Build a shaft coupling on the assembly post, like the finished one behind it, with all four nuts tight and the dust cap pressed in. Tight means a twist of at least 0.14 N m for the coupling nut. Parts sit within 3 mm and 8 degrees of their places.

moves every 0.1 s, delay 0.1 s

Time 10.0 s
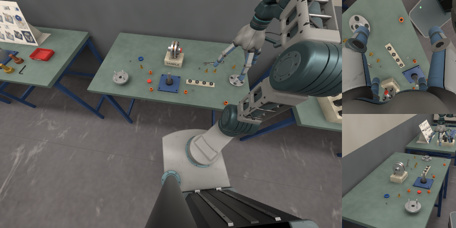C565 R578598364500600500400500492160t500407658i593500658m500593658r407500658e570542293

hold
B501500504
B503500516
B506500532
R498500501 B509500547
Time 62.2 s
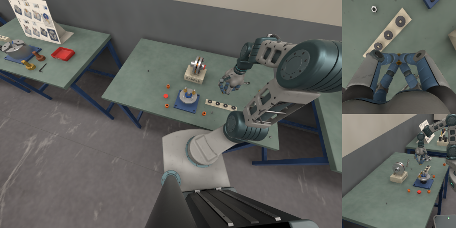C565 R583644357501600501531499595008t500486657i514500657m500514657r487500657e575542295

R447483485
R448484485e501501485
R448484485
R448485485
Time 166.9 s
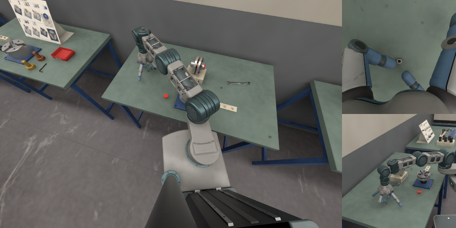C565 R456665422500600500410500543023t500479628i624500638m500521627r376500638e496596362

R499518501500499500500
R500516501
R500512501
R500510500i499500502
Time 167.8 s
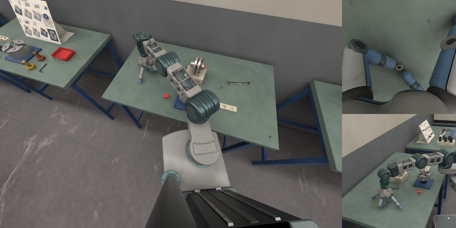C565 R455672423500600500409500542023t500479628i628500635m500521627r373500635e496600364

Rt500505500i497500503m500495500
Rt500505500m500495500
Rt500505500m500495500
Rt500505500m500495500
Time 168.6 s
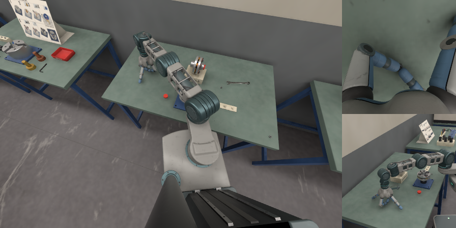C565 R455671423500600500409499542004t500489629i627500635m500512629r373500635e496600364

hold
hold
R500505500r507500507
R500502500
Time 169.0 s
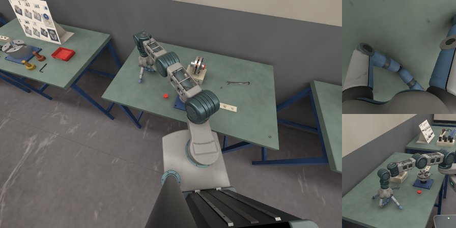C565 R455672423500600500409500542004t500489628i627500635m500512628r373500635e496600364

R500500500
R500498500i493500507r507500507
R500495500i493500507r507500507
R502492498i493500506r507500506
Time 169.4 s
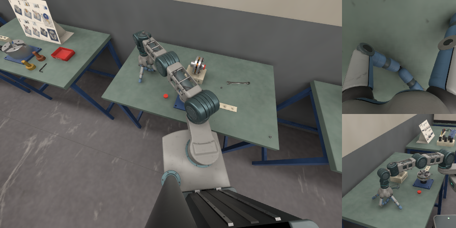C565 R455670422500600500409500542004t500489628i622500640m500512628r378500640e496599363

R510486488i492500506r508500506
R521480477500501500500i493500506r507500506
R529477468i493500505r507500505e540467480
R532479463500501500500i493500505r507500505
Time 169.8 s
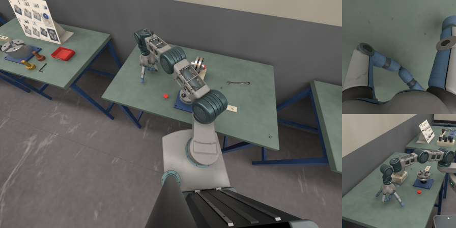C565 R462663414500600501410500543004t500489628i613500647m500512628r387500647e507589358

R533481461499501500500i496500502r504500503
R534481460499502500500i497500502r504500502
R534482460i497500502r502500501
R533482460498501500500i495500503r501500500
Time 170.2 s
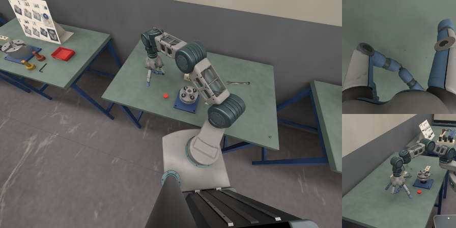C565 R475656400500600501411499545004t500489628i609500650m500512628r392500650e519578348

R533483461498501500500i497500501r503500502
R534483461499502500500
R534483460i498500501m500496496r504500502
R534482460499501500500
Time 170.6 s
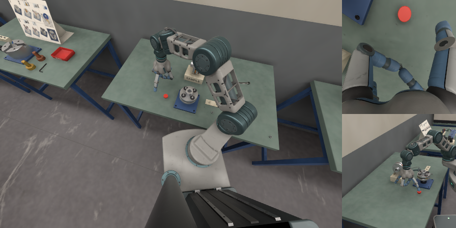C565 R489649383500600501411499546004t500489628i605500652m500512628r394500652e534565333

R534483460e531481463
R534483460499501499500i498500501r502500501e530482461
R534484460499502499500
R533485461
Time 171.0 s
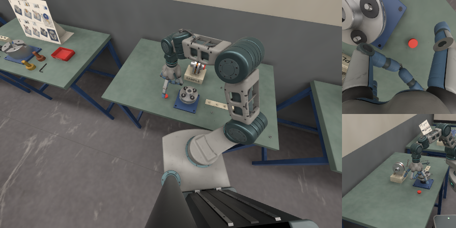C565 R504641365500600501412499548004t500489628i602500654m500512628r398500653e550554313

R533486462498501500500
R531488464499501500500
R524495471499501500500
R517501480
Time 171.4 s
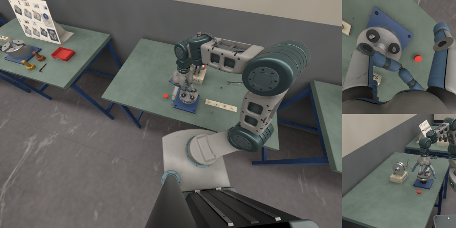C565 R517637350499600501413499549004t500489628i602500654m500512628r398500654e561547298

R509502490
hold
hold
hold
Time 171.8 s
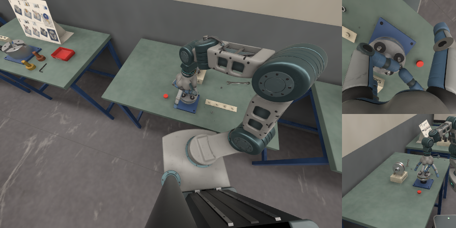C565 R519637347500600500413499550004t500489628i602500654m500512628r398500654e563546295

R500504500
R500508500t500502498i502500499r498500499
R500510501i503500498m500497497r497500498
R500509501i504500498r496500498
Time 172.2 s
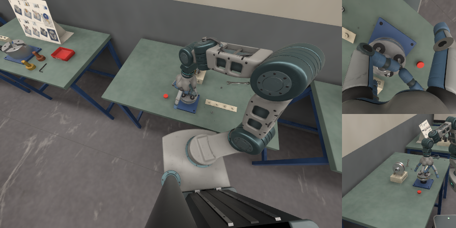C565 R519640347500600500413500550004t500489628i603500653m500512628r397500653e562547296

R500508500t500501499i504500498r496500498
R500507500i504500498r496500498
R500506500i503500498r497500498
R500506500500503500500i503500498r497500498
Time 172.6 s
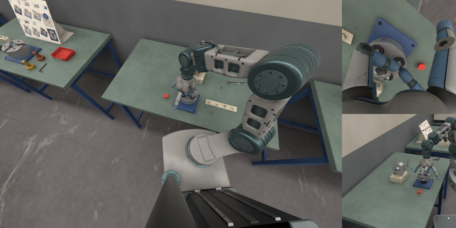C565 R519643347500600500413500550005t500488628i608500651m500512627r392500651e561547297

R500504500500520500500
R500501500500539500500i502500499m500498498
R500501500500551500500i502500499r498500499
R500501500500556500500
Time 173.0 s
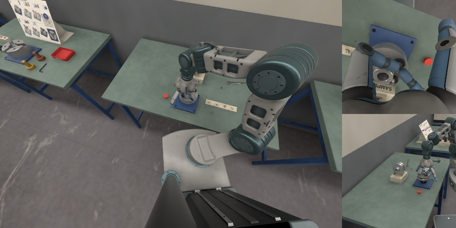C565 R519644347500600500438500578005t500488628i610500649m500512627r390500649e561548298

R500501500500557500500
R500501500500553500500
R500501501500534500500r499500499
R500501501500513500500
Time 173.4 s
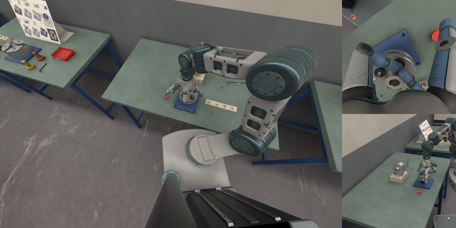C565 R519644347500600500510500600005t500488628i611500649m500512627r389500649e561548297

hold
hold
R500497500500476500500m500499499
R500495499500453500500t500501500
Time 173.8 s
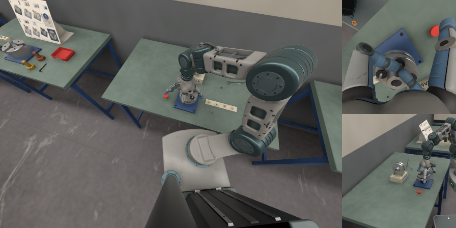C565 R519644347500600500503500600005t500488628i611500649m500512627r388500648e561548297

R500495499499442500500t500499500m500501500
R500499500499442500500t500498500i504500497r496500497
R500505501500442500500i508500494r492500494
R500509500500450500500i510500492r491500493
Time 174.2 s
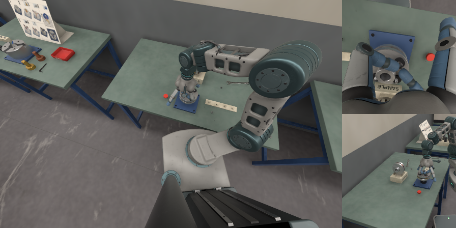C565 R519643347500600500434500575006t500487628i613500647m500513627r386500647e562546298

R500508499500490500500i509500493r492500494
R500507499500534499500e496505498
R501506499500556499500m500502504
R501505499500561500500m500502506
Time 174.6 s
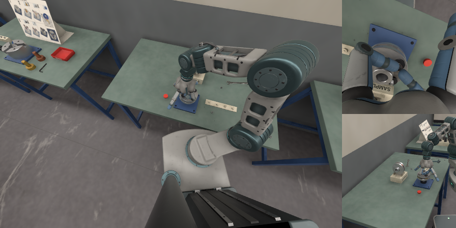C565 R519645347500600500436500577005t500487627i623500640m500511623r377500639e561547299

R500503500500562500500t500501499i501500499m500502504r499500499
R501500499499554500500i498500501m500501503r502500501
R501496499499512500500t500502499i496500503r504500503
R501492500500468500500i495500505r505500505
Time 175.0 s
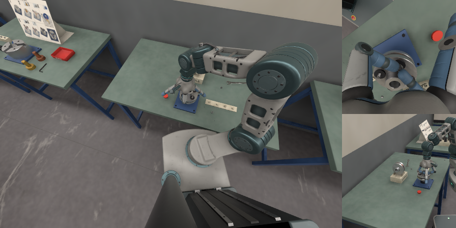C565 R519644347500600500502500600004t500488626i621500640m500511624r379500640e561547298

R500493501500445500500t500499501i503500498m500502503r497500498e502498498
R500498500500440500500
R500505500500440500500
R499510500500448500500
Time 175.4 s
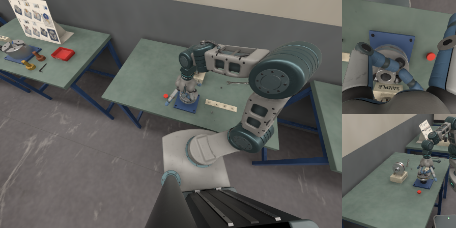C565 R519643347500600500427500568006t500487627i623500639m500512627r377500639e562546298

R499509500500489500500
R500507499500533499500m500502503
R501506499500556499500t500500501m500503505e497504498
R501504500500561500500m500504507e497505497
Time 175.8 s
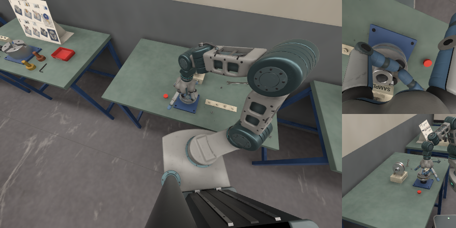C565 R519645347500600500436500577004t500487627i624500638m500510622r376500638e561546299

R501502500500562500500m500505508e498505497
R501500500499554500500t500500501m500506509
R501496500499513500500m500507510
R501493500500468500500m500507510
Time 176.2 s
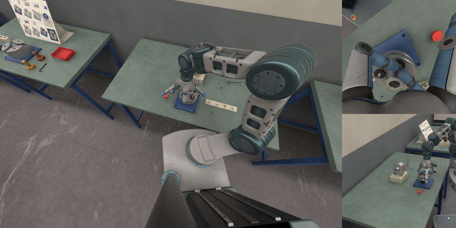C565 R519644347500600500507500600005t500487628i624500638m500511624r376500638e561548298

R500495501500445500500m500506508
R500499501500440500500t500500499
R500504500499440500500m500498497
R500509499500448500500m500497495e497502503
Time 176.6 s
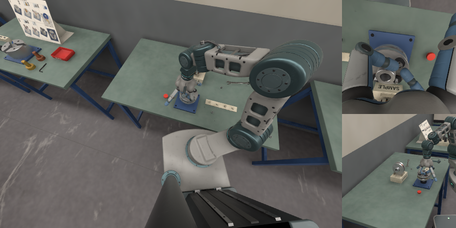C565 R519643347500600500435500576011t500487628i624500638m500517633r376500638e562546298

R499509500500489500500m500496495e496503501
R500506499500534500500m500497496e497503500
R500503500500556500500t500500501e498503499
R501502500500561499500
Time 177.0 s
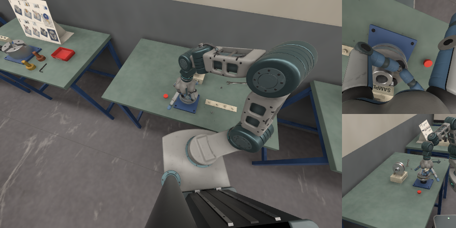C565 R519646347500600500436500577009t500487627i624500638m500515628r376500638e561547299

R501500499500561500500m500497498
R501498499500553500500
R501493499500512500500t500501500
R500490500500468500500m500496498
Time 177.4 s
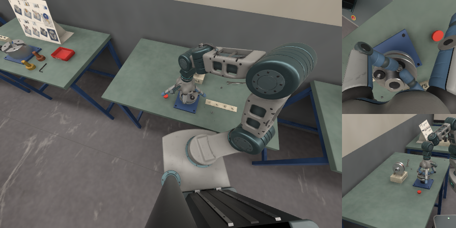C565 R519644347500600500502500600008t500486628i624500638m500514627r376500638e561547298

R500493500500445501500m500497498e502498498
R500498500500440500500m500500501
R500504500500440500500m500502501
R499510501500448500500
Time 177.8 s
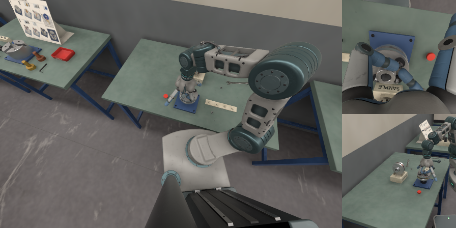C565 R519644347500600500427500569006t500487628i624500638m500512627r376500638e561547298

R500509501500489500500
R500507499500533499500m500502503
R500506499500556499500m500503505e497505498
R500505500500561500500e498506497
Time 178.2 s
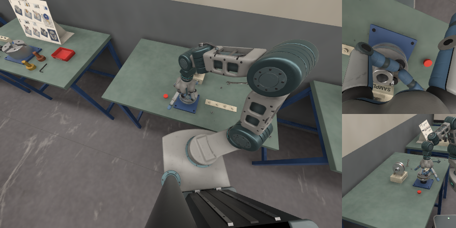C565 R519645347500600500445500583004t500487627i624500638m500511623r376500638e561547298

R500503500500562500500m500504508e498505497
R500501500499554500500m500505508
R500497500499512500500t500499501m500505509
R500493500500468500500m500506509
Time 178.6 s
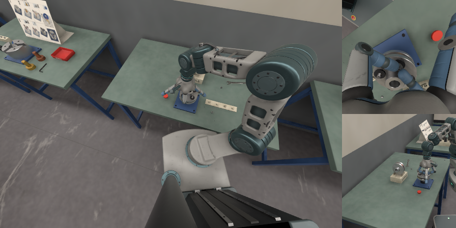C565 R519644347500600500502500600005t500487628i624500638m500511626r376500638e561548298

R500495501500445500500
R500499500500440500500m500503503
R500505500500440500500t500501500m500498497
R500509500500448500500m500497496
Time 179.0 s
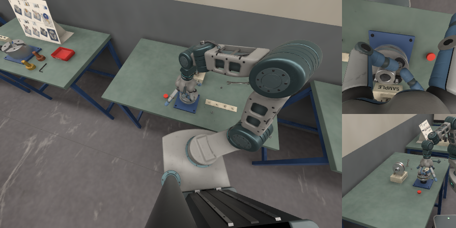C565 R519643347500600500435500576011t500486628i624500638m500516632r376500638e562546298

R500508500500489499500m500497496e496503501
R500506500500534499500m500498497e496505498
R500504499500557500500
R500504500500561500500
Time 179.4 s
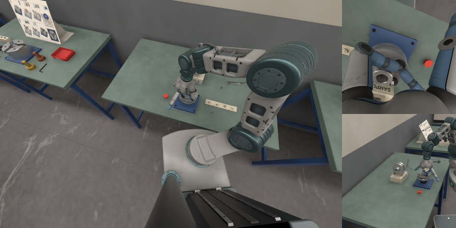C565 R519645347500600500445500584008t500487627i624500638m500514628r376500638e561547299

R500501500500561500500t500500501m500498499
R500499500500553500500
R500495500500513500500
R500491500500468500500m500497499
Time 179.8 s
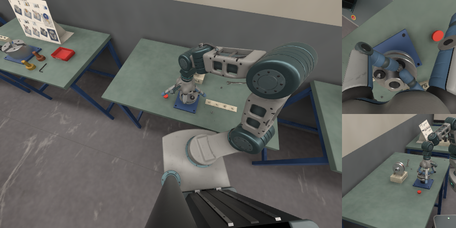C565 R519645347500600500502500600008t500487628i624500638m500514628r376500638e561547298

R500493500500445500500e502498498
R500498500500440500500m500499500
R500504500500440500500m500501501
R499509500500448500500
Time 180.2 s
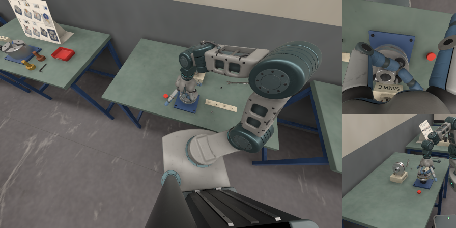C565 R519643347500600500435500576005t500487628i624500638m500512627r376500638e562547298

R499509500500489500500
R500507499500533499500
R501506500499556499500m500503504e496506498
R500506500499561500500m500504505
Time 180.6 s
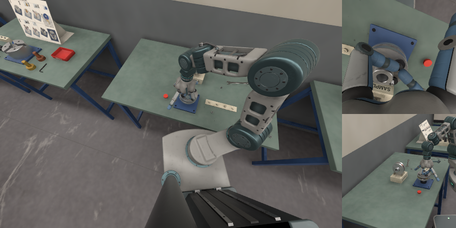C565 R519645347500600500436500577004t500488627i624500638m500510623r376500638e561546299

R500504499500562500500t500499501m500504506
R500502500500558500500m500505507
R500502500500537500500m500505508
Rm500506508
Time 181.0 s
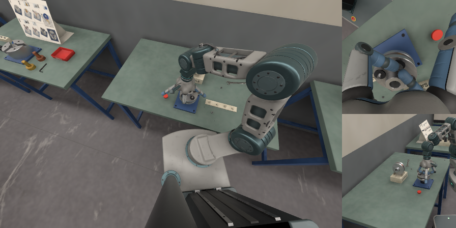C565 R519645347500600500513500599005t500487627i624500638m500511624r376500638e561548298

R501503500499503500500t500500501m500506509
hold
Rm500507510
R501503500500497500500
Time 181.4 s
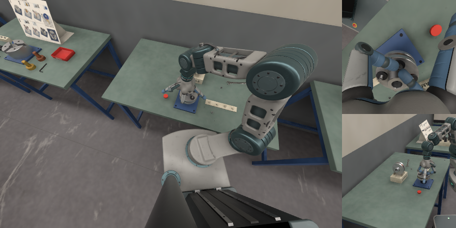C565 R519645347500600500518500598005t500487628i624500638m500511625r376500638e561548298

R501499500500476500500t500500499m500508510
R500495500500454500500m500509510
R500495501500443500500m500508509
R500499501500441499500m500502502e499500502
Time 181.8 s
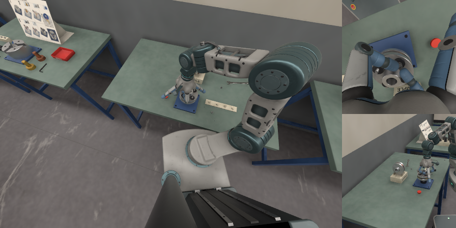C565 R519643347499600500463500593012t500487627i624500638m500518634r376500638e562546298

R500505500500440499500m500496495
R500509500500448500500m500495493
R500509501500489500500
R500506500500534499500m500497496
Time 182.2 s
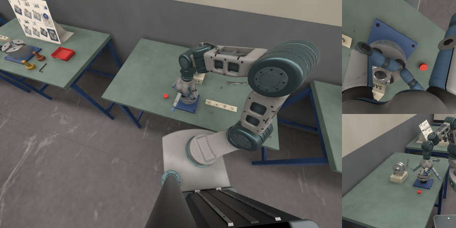C565 R519645347500600500415500552009t500487627i624500638m500515629r376500638e561546299

R500503499500556500500
R500502500500561500500e498505496
R500500500500561500500m500497499
R500498499500553500500t500501502
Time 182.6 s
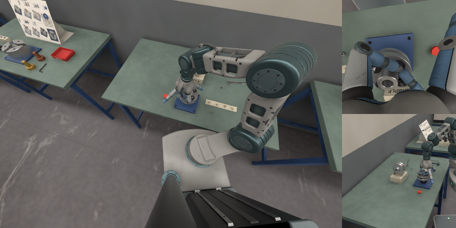C565 R519646347500600500486500599009t500486627i624500638m500514628r376500638e560548298

R500494500500512500500
R500491500500468500500
R500493500500445500500m500497498
R500498500500440500500t500500499m500501500
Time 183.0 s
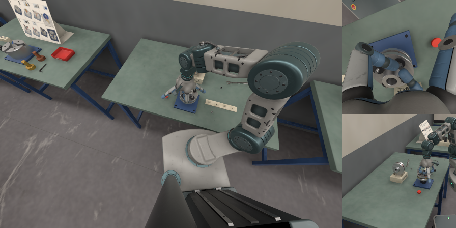C565 R519643347500600500474500597006t500487629i624500638m500512627r376500638e561547298

R500505500500440500500e499501502
R499510500500448500500
R499509500500489500500
R500507499500533499500m500502503
